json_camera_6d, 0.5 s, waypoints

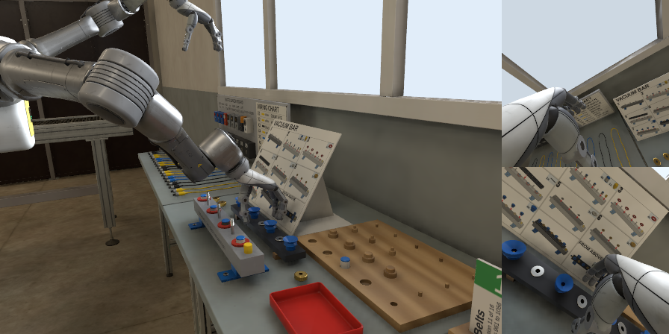R 27 133 1026, 5 97 24, 93 -13 34, 71, tips 12 7 133, 25 95 136, 6 95 135, -11 95 131. L -163 -406 1277, 4 97 24, -84 17 -51, 104, tips 9 10 133, 25 -112 135, 6 -113 135, -11 -113 131. Camera 415, -5 -97 -24
{"right": {"position": [0.027, 0.133, 1.026], "rotation": [-0.363, -0.207, 0.908, 0.930, -0.132, 0.342], "gripper": 0.071, "thumb": [0.012, 0.007, 0.133], "index": [0.025, 0.095, 0.136], "middle": [0.006, 0.095, 0.135], "ring": [-0.011, 0.095, 0.131]}, "left": {"position": [-0.163, -0.406, 1.277], "rotation": [0.539, 0.181, -0.822, -0.841, 0.167, -0.514], "gripper": 0.104, "thumb": [0.009, 0.010, 0.133], "index": [0.025, -0.112, 0.135], "middle": [0.006, -0.113, 0.135], "ring": [-0.011, -0.113, 0.131]}}

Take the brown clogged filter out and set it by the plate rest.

{"right": {"position": [0.011, 0.062, 0.992], "rotation": [-0.353, -0.212, 0.911, 0.935, -0.129, 0.332], "gripper": 0.071, "thumb": [0.011, 0.008, 0.133], "index": [0.025, 0.095, 0.136], "middle": [0.006, 0.095, 0.135], "ring": [-0.011, 0.096, 0.131]}, "left": {"position": [-0.163, -0.406, 1.277], "rotation": [0.540, 0.181, -0.822, -0.841, 0.168, -0.515], "gripper": 0.104, "thumb": [0.009, 0.010, 0.133], "index": [0.025, -0.112, 0.135], "middle": [0.006, -0.113, 0.135], "ring": [-0.011, -0.113, 0.131]}}
